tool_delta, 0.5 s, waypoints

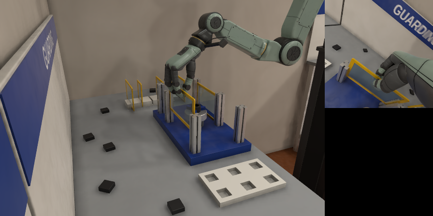R 56 322 860, -2 100 -5, -92 -4 -39, 0, tips 19 46 148, 27 64 150, 6 64 149, -16 62 146. Base. Camera 532, -1 41 91, 100 4 0

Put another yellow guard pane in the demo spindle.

R498499532500500500500t500511496i499491497m500498499r500498499 B500500500
